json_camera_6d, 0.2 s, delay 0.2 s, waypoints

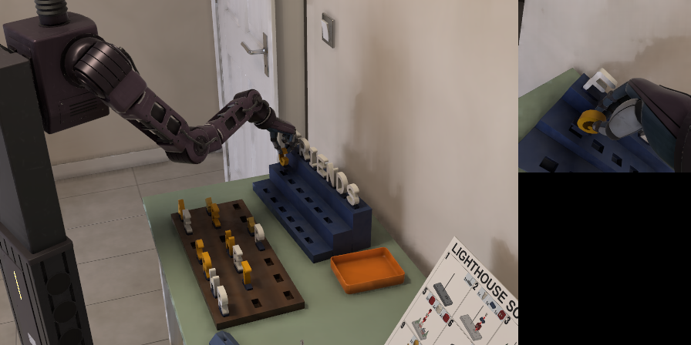R 71 -66 1998, 9 86 50, 92 -27 29, 8, tips 12 28 104, 21 48 105, 5 49 105, -9 36 47, -18 35 43. Base. Camera 1063, -4 -87 -48
{"arm": {"position": [0.071, -0.066, 1.998], "rotation": [-0.380, -0.432, 0.818, 0.920, -0.266, 0.286], "gripper": 0.008, "thumb": [0.012, 0.028, 0.104], "index": [0.021, 0.048, 0.105], "middle": [0.005, 0.049, 0.105], "ring": [-0.009, 0.036, 0.047], "little": [-0.018, 0.035, 0.043]}, "base": [0.000, 0.000, 0.000]}

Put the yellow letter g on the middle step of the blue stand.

{"arm": {"position": [0.071, -0.063, 1.999], "rotation": [-0.379, -0.433, 0.818, 0.921, -0.267, 0.285], "gripper": 0.000, "thumb": [0.015, 0.051, 0.095], "index": [0.018, 0.036, 0.101], "middle": [0.005, 0.038, 0.100], "ring": [-0.009, 0.036, 0.047], "little": [-0.018, 0.035, 0.043]}, "base": [-0.001, 0.000, 0.000]}
